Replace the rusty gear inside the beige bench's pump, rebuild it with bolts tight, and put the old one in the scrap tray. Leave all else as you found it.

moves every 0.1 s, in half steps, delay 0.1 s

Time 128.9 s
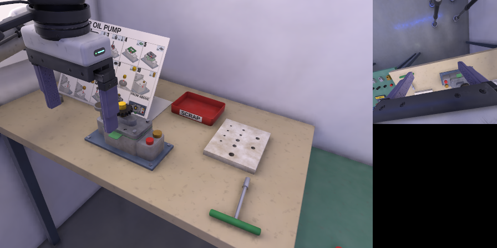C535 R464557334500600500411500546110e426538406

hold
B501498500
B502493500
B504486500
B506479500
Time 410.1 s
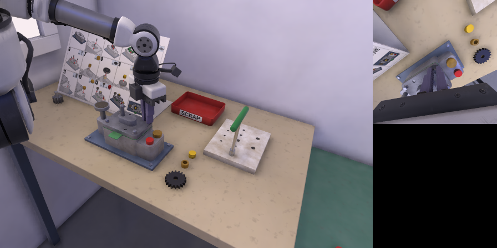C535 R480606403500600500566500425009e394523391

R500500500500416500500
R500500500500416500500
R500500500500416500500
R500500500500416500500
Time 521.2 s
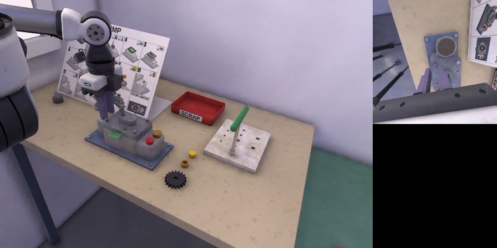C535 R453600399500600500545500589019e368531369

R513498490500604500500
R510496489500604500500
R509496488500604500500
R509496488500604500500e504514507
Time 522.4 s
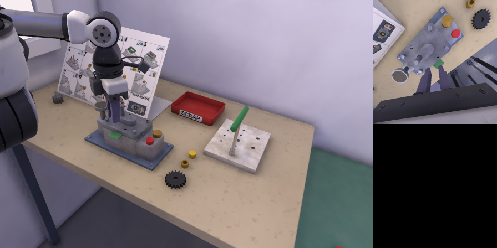C535 R459598392500600500547500412019e371537374

R514504496500604500500
R515504498500602500500
R515504498500602500500
R515502498500604500500e514516515
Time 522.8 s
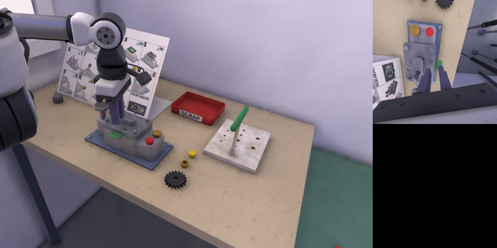C535 R462599391500600500477500403019e373540376

R515504498500604500500
R517504497500604500500
R517504497500604500500
R515502498500604500500
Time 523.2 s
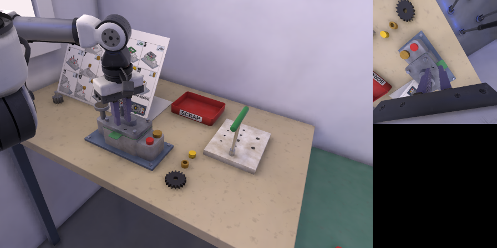C535 R465599391500600500418500443019e375542379

R516502499500602500500e517514516
R518504498500602500500
R517504497500604500500
R517504497501604502500
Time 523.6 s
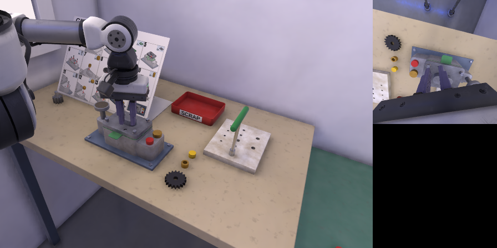C535 R469600390500600500401500512019e378545382

R515502498500600500500
R512508500500588500500e511512510
R509514499500570500500
R504520500500542500500
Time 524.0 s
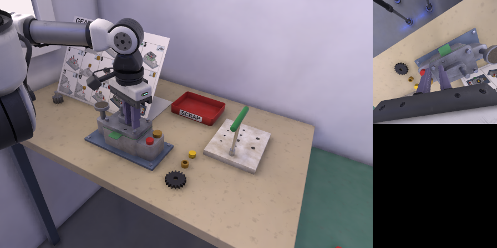C535 R472601390500600500431500573019e381545385

R502520499
R502516499
R502510499
R501508502
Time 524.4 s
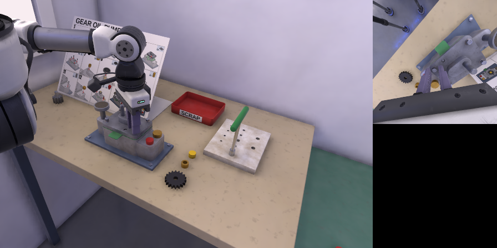C535 R472605389500600500446500584019e382548385

R500506500
R500506500
R502506499
hold
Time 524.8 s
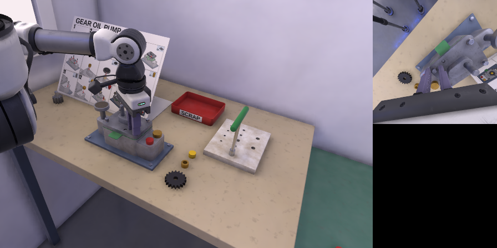C535 R473606389500600500446500584019e382548385

R503504501
hold
hold
hold
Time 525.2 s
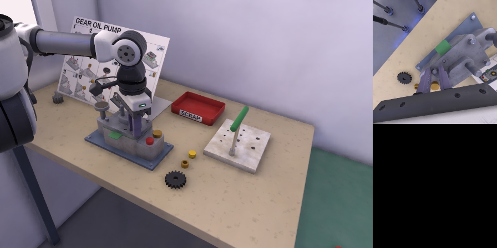C535 R473607389500600500446500584019e382549386

R500500500500500500481
hold
hold
hold
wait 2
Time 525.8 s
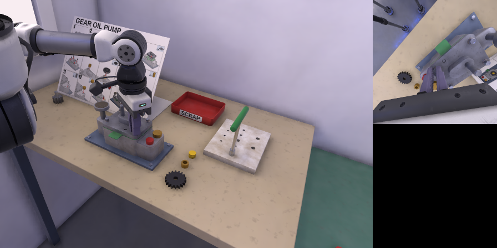C535 R473607389500600500446500584009e382549386

R498502501500498500500
R498502501500492500500
R498502501500484500500
R497500499501476502500
R497500499501468502500
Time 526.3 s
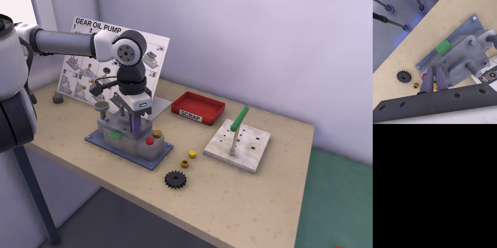C535 R473607389500600500442500581009e382549386

R497500499500460500500
R497500499500450500500
R497500499500440500500e499508498
R497500499500426500500
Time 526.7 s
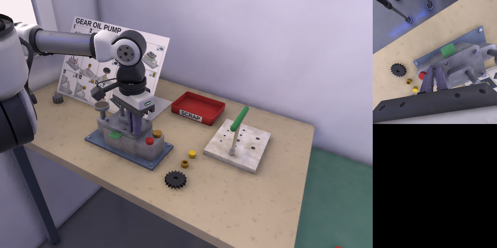C535 R473607390500600500422500563009e382549385

R497500499500412500500
R499500498500400500500
R499498498498390501500e503508501
R499498498498386501500
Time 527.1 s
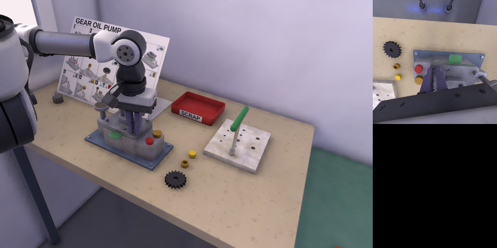C535 R473607390500600500402500518009e382550385

R499498498500384500500
R499498498500384500500
R499498498500382500500e500508500
R499498498500382500500
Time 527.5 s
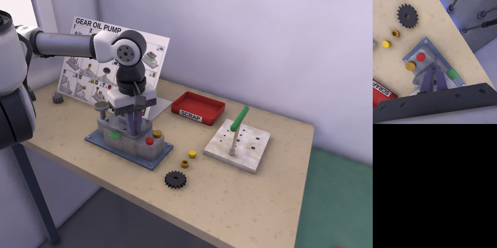C535 R473607390500600500425500434009e382551385

R500498500500382500500
R502498499500384500500e498508501
R500498500500384500500
R500498500500384500500
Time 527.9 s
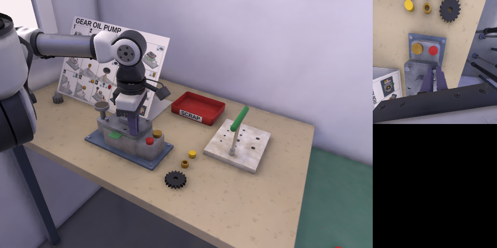C535 R472607389500600500488500401009e382552385

R500498500500382500500e499510498
R500498500500382500500
R500498500500382500500
R501498502500384500500e500508500
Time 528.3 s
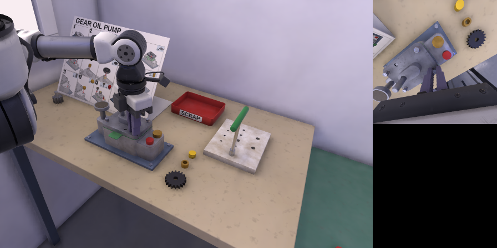C535 R472607389500600499572500430009e383554385

R501498502500384500500
R499498503500382500500
R499498503501382502500e500510500
R499498503501382502500
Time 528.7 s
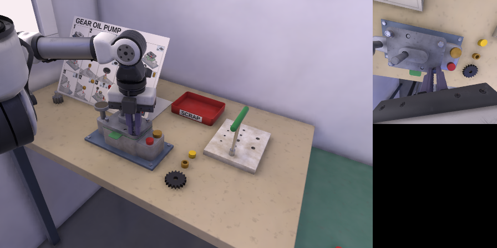C535 R473607389500600499600500505009e383556385

R498498504501384502500
R497498502501396502500
R497500502501416502500e499510498
R498500501501444502500
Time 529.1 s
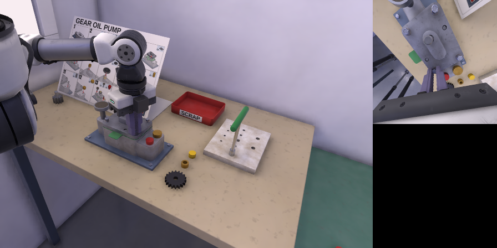C535 R473607389501600500566500575009e383558385

hold
R497500502500494500500
hold
hold
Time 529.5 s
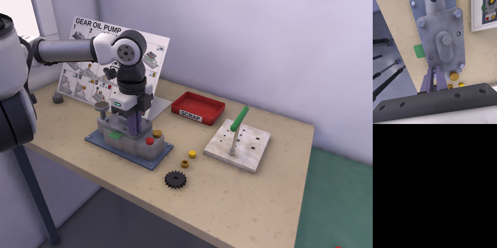C535 R473607389501600500546500589009e383559385

R500500500
hold
R500500500500500500500
hold
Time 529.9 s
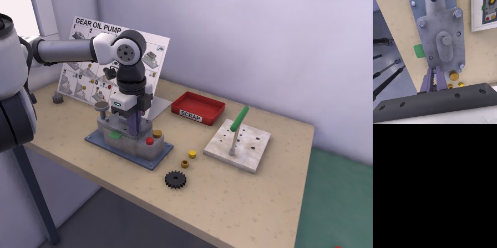C535 R473607389501600500545500589009e383559385

R500500500500500500514
R500500500500500500508
hold
hold
hold
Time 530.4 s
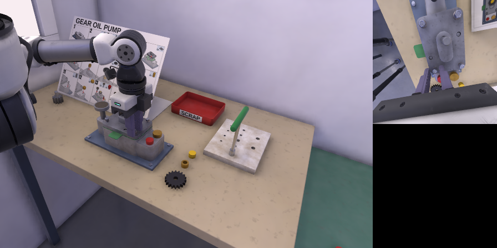C535 R473607389501600500545500589021e383559385

R498502501
R497502502501512502500
R498502501501536502500
R499500498500562500500
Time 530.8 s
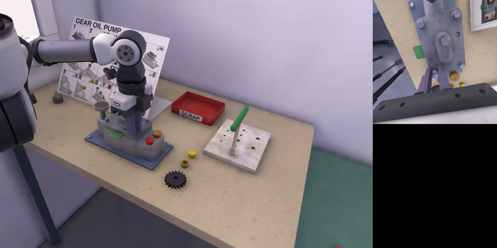C535 R473607389500600500550500586017e383559385

R499500498500588500500
R500500500500604500500
R502500499500612500500e501494502
R502500499500612500500
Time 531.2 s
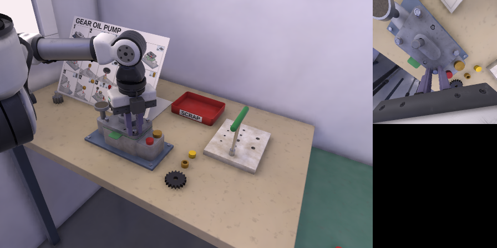C535 R473607389500600500587500549017e383556385

R501500502500614500500
R499500503500614500500
R498500501500612500500e497494499
R500500500500612500500
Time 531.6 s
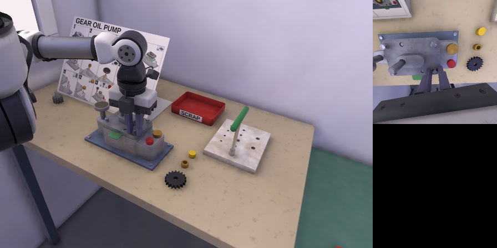C535 R473607389500600500593500462017e383554386

R500500500500612500500
R501498502500612500500e496494500
R500498500500612500500
R500500500500614500500
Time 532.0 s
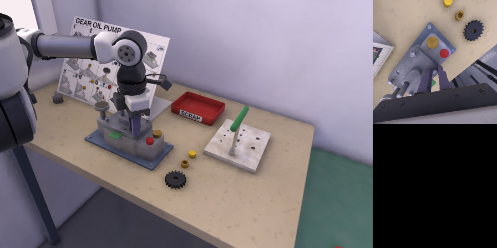C535 R473607390500600500539500408017e383553386

R500500500500614500500
R500500500500612500500e499500498
R500500500500612500500
R500500500498612501500
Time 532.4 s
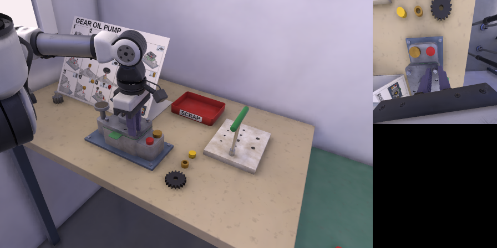C535 R473607390500600500461500408017e383552386

R500502500498612501500
R502500499500612500500e500498500
R499500498500614500500
R499500498500614500500
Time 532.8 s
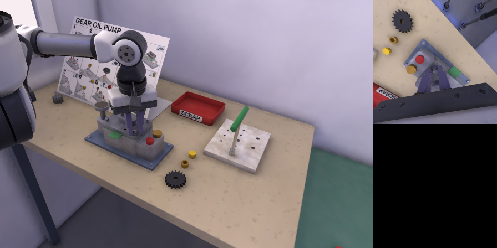C535 R473607389500600500407500463017e383550386

R500500500500612500500e497498499
R500500500500612500500
R500500500500612500500
R500500500500606500500
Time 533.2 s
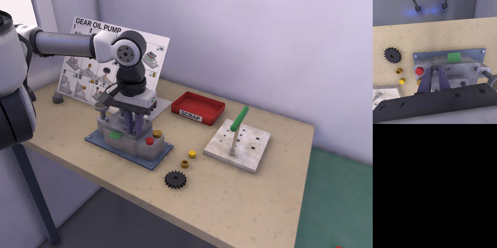C535 R473607389500600500408500540017e382550385

R500500500500590500500e500498500
R500500500500566500500
R500500500500534500500
hold
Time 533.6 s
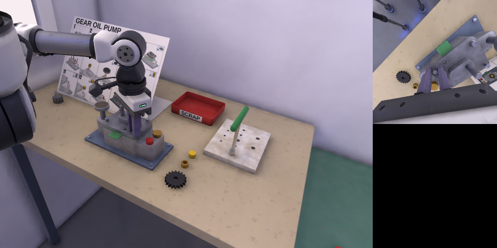C535 R473607389500600500445500583017e382549385

hold
R500500500500500500492
hold
hold
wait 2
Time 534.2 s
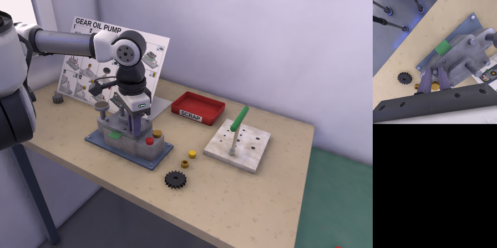C535 R473607389500600500446500584017e382548385

hold
hold
R500502500500500500497
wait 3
R500500500
R500498500500498500500
R501498502500478500500
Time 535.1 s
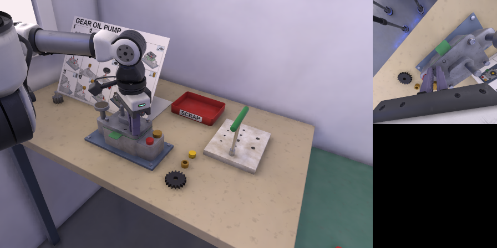C535 R473607389500600500446500584009e382548385

R501498502500452500500
R500498500500422500500
R500498500500402500500
R500498500500390500500e503506501
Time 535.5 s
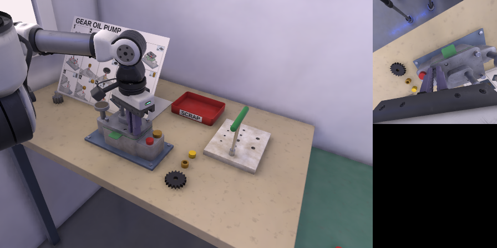C535 R473607389500600500418500557009e382548385

R500496500500388500500
R500498500500388500500
R500498500500388500500e500506500
R500498500500386500500
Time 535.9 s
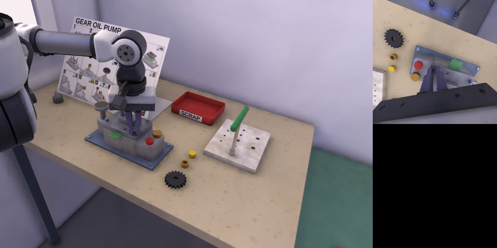C535 R473607389500600500402500482009e382549386

R498498501500386500500
R498498501500388500500
R498498501500388500500e499506498
R498498501500388500500
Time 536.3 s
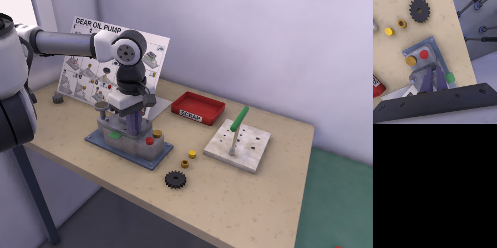C535 R473606389500600500444500417009e382550386

R498496501500388500500
R498498501500386500500
R498498501500386500500e500508500
R498498501500388500500
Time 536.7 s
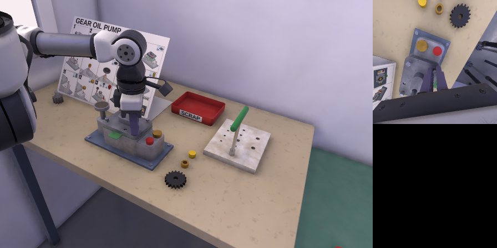C535 R473606389500600500520500402009e382551385

R498498501500388500500e504510500
R498500501501388502500
R497500499500386500500
R497500499500386500500
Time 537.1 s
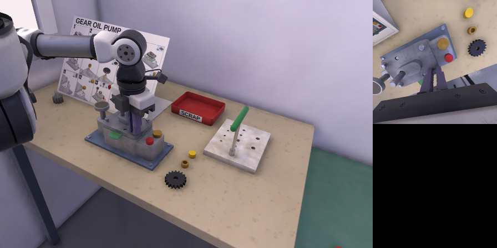C535 R473606389500600500584500445009e383553385

R499500498498388501500e500510500
R499500498498388501500
R500500500500388500500
R498500501500388500500
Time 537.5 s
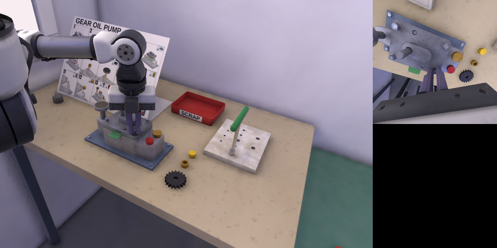C535 R473606389501600500598499521009e382554385

R498500501500388500500e502510499
R498500501498400501500
R500500500498420501500
R500498500501452502500
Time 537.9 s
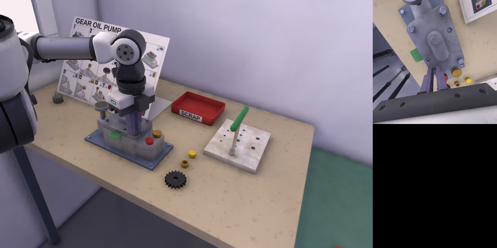C535 R473606389501600500558500581009e382556385

R498500501501480502500
hold
hold
R500500500500500500508
hold
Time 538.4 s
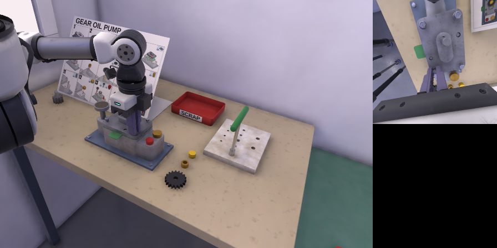C535 R473606389500600500546500589009e383556385

hold
hold
hold
R500502500
R500502500500510500500
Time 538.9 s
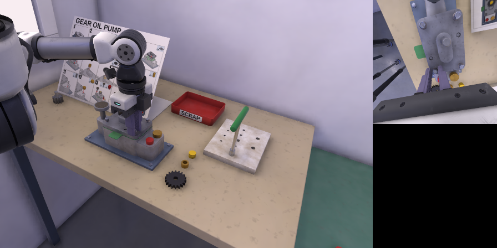C535 R473606389500600500546500589017e383556385

R500502500500534500500
R500500500500562500500
R500500500500590500500e500498500
R500498500500606500500
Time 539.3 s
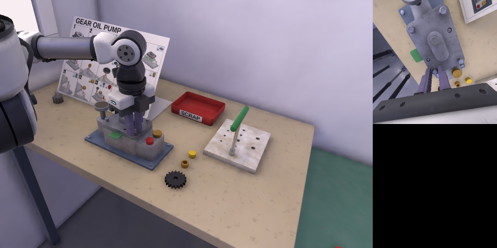C535 R473607389500600500570500571017e383555385

R500500500500612500500
R500500500500612500500
R500502500500612500500e500496500
R500500500500612500500
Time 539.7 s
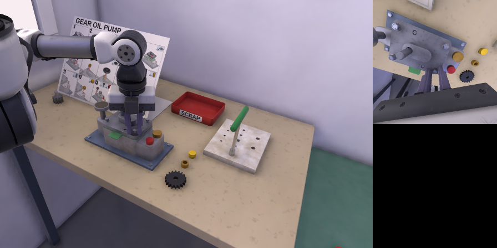C535 R473607389500600500600500501017e383554385

R500500500500612500500
R500500500500612500500e500494500
R500500500500614500500
R500500500500614500500
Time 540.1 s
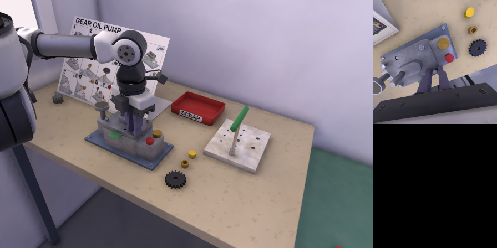C535 R473607389500600500571500430017e383552386

R500500500500612500500e500496500
R500500500500612500500
R500500500500612500500
R500500500500612500500e500496500
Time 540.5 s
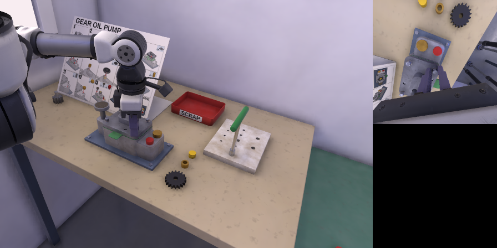C535 R473607390500600500500500400017e383551386

R501500497498612501500
R501500497498614501500
R502498499500614500500
R500500500500612500500e497498499
